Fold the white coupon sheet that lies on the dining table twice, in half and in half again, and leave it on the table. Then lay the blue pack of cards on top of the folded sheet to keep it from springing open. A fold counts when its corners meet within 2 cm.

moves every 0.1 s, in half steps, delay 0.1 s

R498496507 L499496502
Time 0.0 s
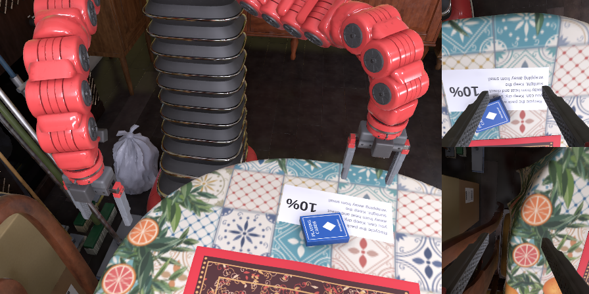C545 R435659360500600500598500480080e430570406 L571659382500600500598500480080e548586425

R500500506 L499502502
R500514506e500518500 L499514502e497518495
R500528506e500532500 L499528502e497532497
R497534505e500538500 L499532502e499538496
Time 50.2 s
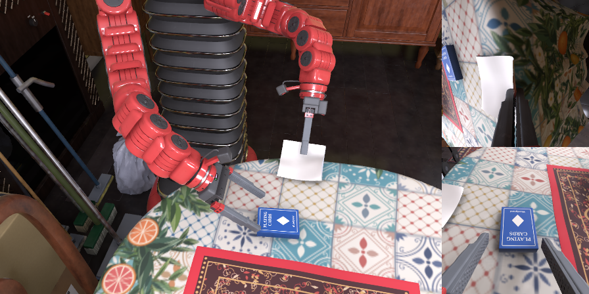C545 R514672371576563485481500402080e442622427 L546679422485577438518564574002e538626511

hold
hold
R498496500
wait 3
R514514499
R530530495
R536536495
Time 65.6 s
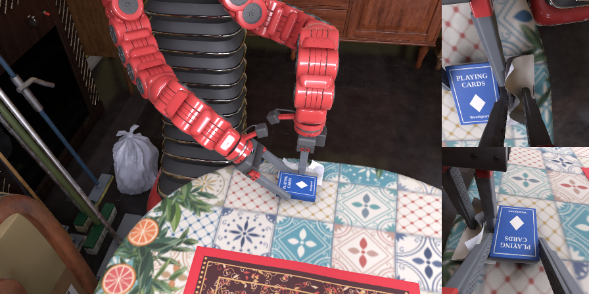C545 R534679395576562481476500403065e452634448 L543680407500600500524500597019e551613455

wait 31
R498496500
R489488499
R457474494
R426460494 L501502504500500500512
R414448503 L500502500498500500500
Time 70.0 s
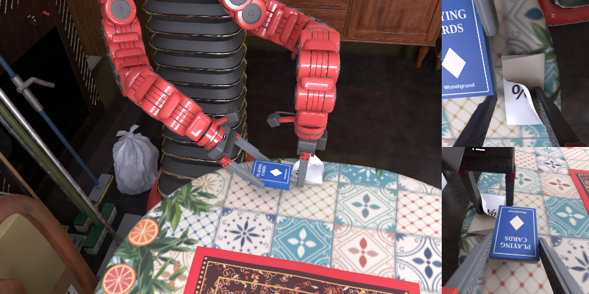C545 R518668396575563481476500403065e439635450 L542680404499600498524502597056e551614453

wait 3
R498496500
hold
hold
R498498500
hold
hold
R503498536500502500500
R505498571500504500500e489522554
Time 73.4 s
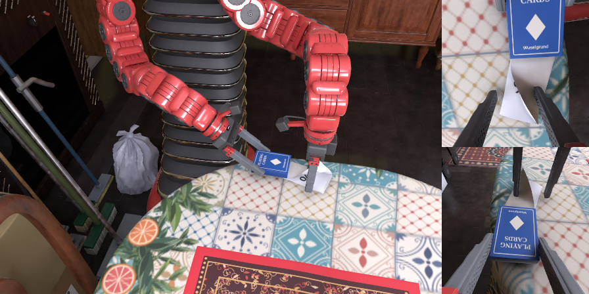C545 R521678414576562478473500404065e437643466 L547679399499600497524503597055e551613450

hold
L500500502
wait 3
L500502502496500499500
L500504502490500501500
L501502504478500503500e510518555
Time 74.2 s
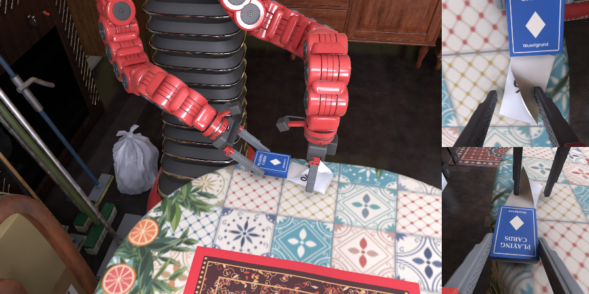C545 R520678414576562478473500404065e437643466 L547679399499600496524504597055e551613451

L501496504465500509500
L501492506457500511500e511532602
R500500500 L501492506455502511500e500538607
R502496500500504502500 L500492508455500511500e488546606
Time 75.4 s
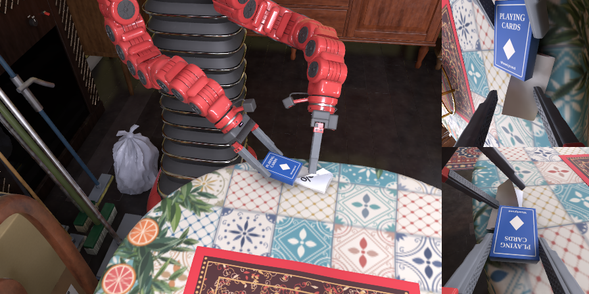C545 R528675407567563461449500414065e452641471 L548674402483573434518569571054e546629495

R536492481e546484493 L500506502498500499500
R526494487e530488495
hold
hold
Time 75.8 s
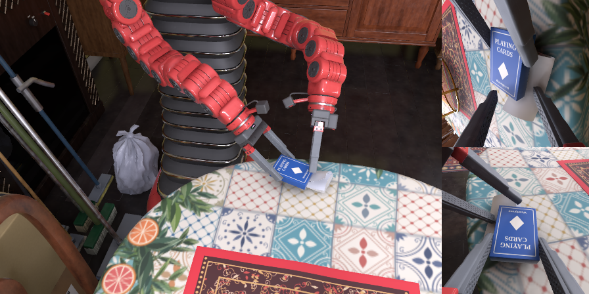C545 R533674404567563460449500414065e458639470 L548674402483572433518569570054e546629495

hold
hold
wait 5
R511502495
R522506490
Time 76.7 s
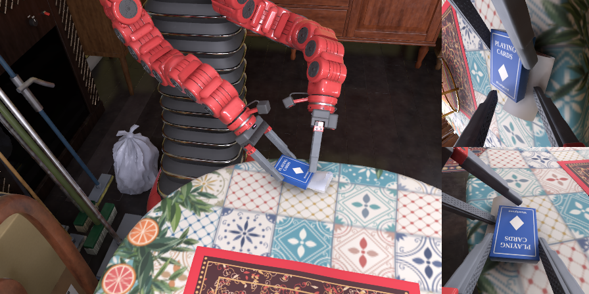C545 R533674404567563460449500414065e458639470 L548674402483572433517570570054e546629495

R526510489
R518510491
R511508493
R504512499
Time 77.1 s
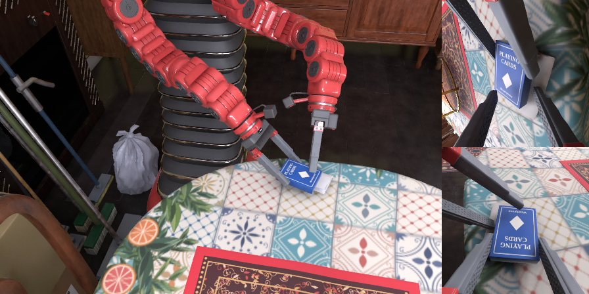C545 R537676402567563460449500414065e461638468 L548674402483572433517570570054e546629495

R500510502
R499510502
hold
hold
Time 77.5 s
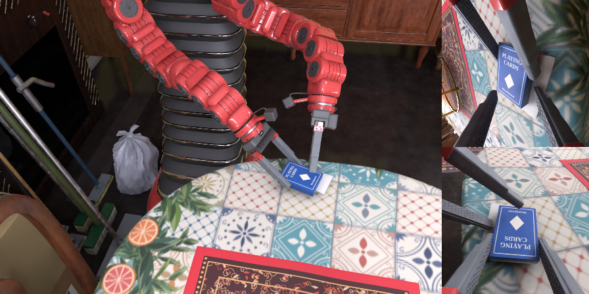C545 R537678401567562460449500414065e461639468 L548674402483572433518570570054e546629495

hold
hold
hold
hold
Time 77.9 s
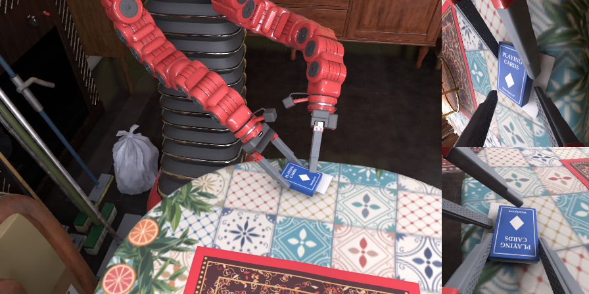C545 R537678401567562460449500414065e460639468 L548674402483572432518570570054e546629495

hold
hold
hold
hold
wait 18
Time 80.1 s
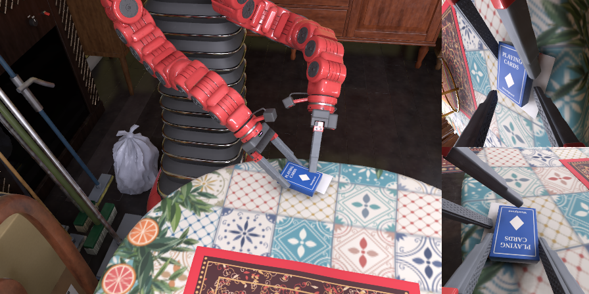C545 R537678401567562460449500414065e461639468 L548674402483572433518570570054e546629495

hold
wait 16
L500492502
L504482501500502500500
L517478494500512500500
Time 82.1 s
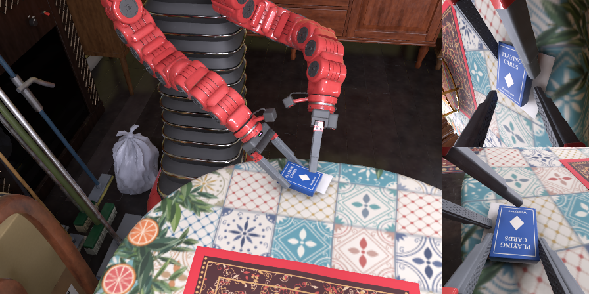C545 R537677401567562460449500414065e460639468 L548673402483572433518569570055e546628495

R503504503500500502500 L530482486500526500500
L535488477500536500500
L535494475500538500500
L520502472500532498500
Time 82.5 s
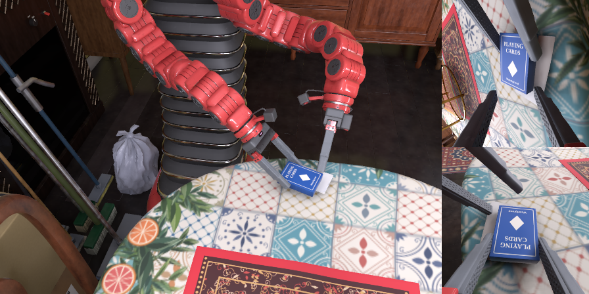C545 R538677401567562460448501414065e461639468 L554671398470572437530570565055e554629486

R501504504 L506512474500522498500
L499516482501510498500
L498516492
R501498506
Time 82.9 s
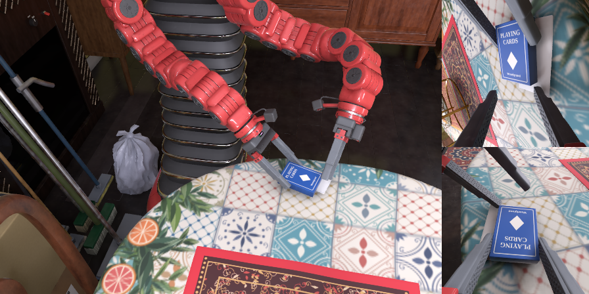C545 R538678401567562460448500414065e461639468 L555673394464572440537569562055e557630479

R502496510
R508496516
R512498524
R516500529
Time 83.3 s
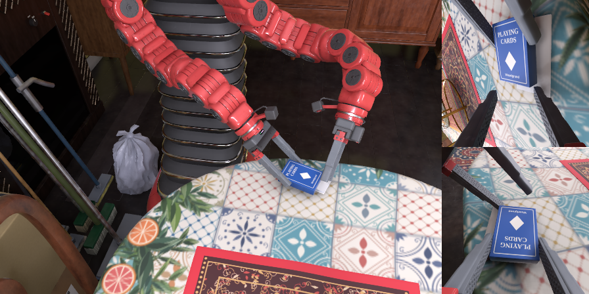C545 R539677403567563460448500414065e462638469 L555674394465572441537569562055e557630479

R513502528
R509502520
hold
hold
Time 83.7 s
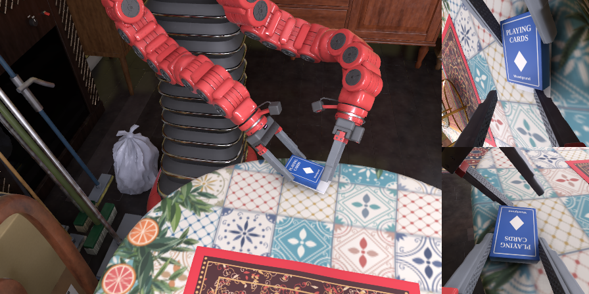C545 R540677407567563460448500414065e463638472 L555674394465572441537569562055e557630479

hold
hold
hold
hold
hold
hold
hold
hold
R500500502
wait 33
L500494500
L502486500
L507488496
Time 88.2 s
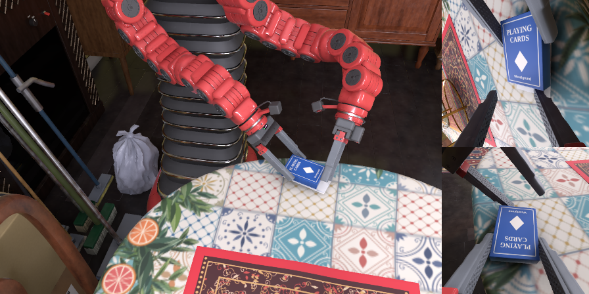C545 R540677406567563460448500414065e463638472 L555673394465572441537569562055e557629479

L513496493
L511506495
L506512499
R502498501
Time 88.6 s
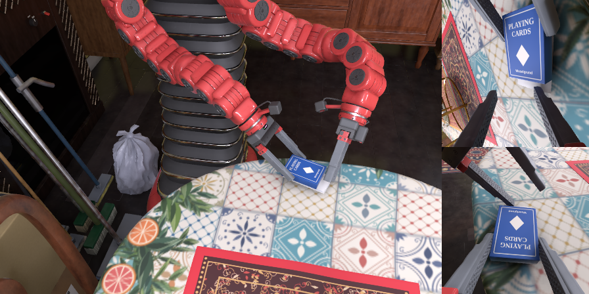C545 R540677406567563460449500414065e463638472 L557673393464572441537569562055e558629477

R504496499 L498504500
R511496495
R516498492
R513498493
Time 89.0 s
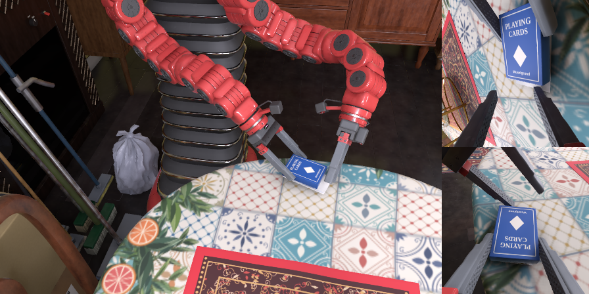C545 R542676406567563460449500414065e464637471 L557674393465572440537569562054e558629477

hold
hold
hold
R500498502500500500510
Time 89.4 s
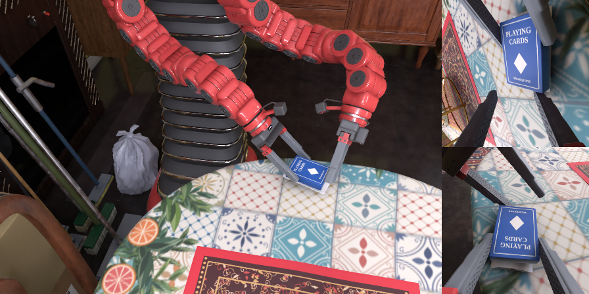C545 R543676405567563460449500414065e465637470 L557674393465572440537569562054e558629477

hold
R500498500500500500511
hold
R495494503 L502496500500500500505
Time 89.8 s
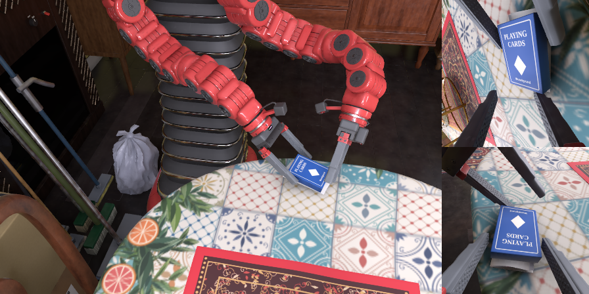C545 R543676405567563460449500414080e465637470 L557674393465572441537569562054e558629477

R477474516 L510466489503500497500
R455452528 L521432476509500494516
R441436536e477492549 L525408461516502490500
R438426534e478488545 L527408452523500486509
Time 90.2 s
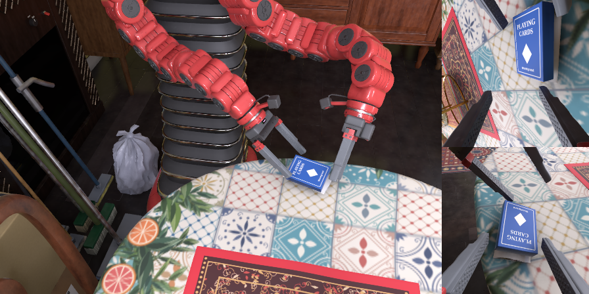C545 R537669409567563460449500414080e462637476 L560665389467576444539565565071e562623471

R440428534e481484540 L526414446527500485500
R444428533500500500500e478484528 L524428449525500485500e522410400
R446434532 L514452466516500490500e510434434
R453440528 L506474484
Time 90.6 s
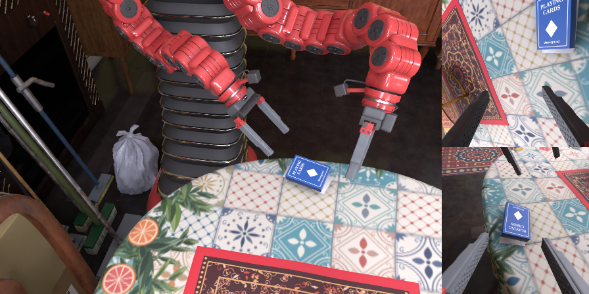C545 R526657415567563460448500414080e458634482 L564651379474586456545551573080e567607454

R470460520
hold
hold
hold
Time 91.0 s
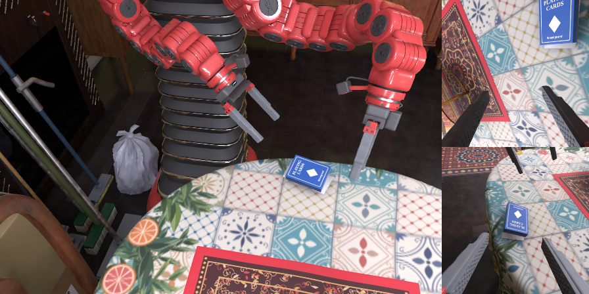C545 R522652418567563460448500414080e457633484 L564651379475586457545550574080e567606453

R499496502 L499498502
hold
hold
L499496504
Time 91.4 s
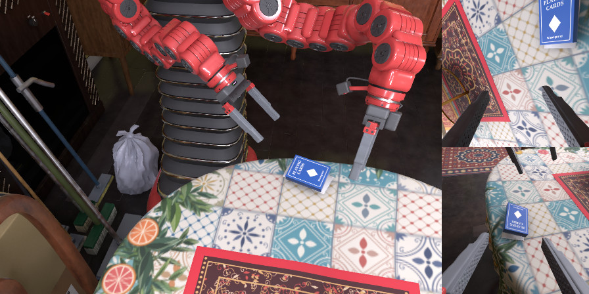C545 R522652418567563460448500414080e457633484 L564651379475586457545550574080e567606454

R499496502
hold
hold
hold
hold
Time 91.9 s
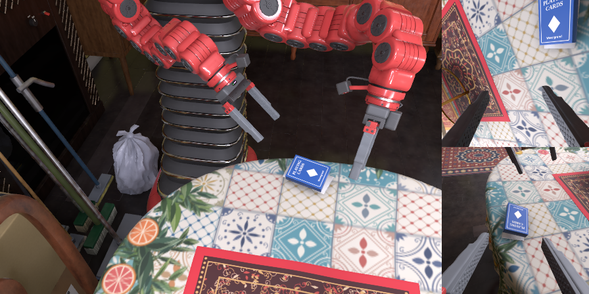C545 R522652418567563460449500414080e457633484 L564651379475586457545550574080e567606454

hold
hold
hold
hold
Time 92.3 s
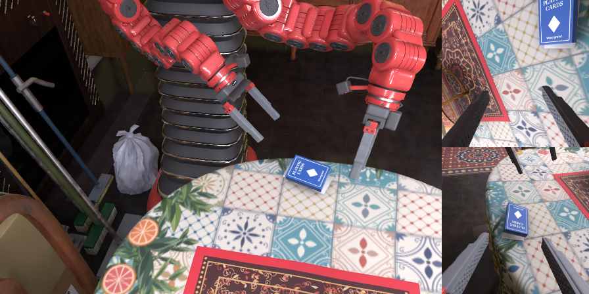C545 R522652418567563460449500414080e457633484 L564651379475586457545550574080e567606454

hold
hold
hold
hold
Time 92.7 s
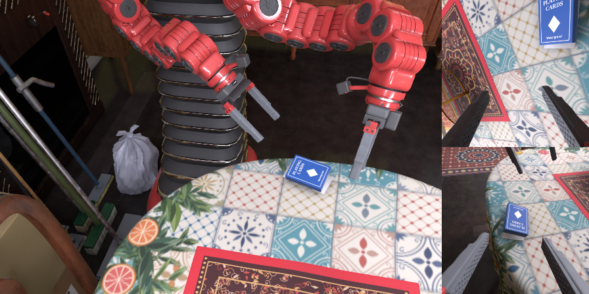C545 R522652418567563460449500414080e457633484 L564651379475586457545550574080e567606454

done
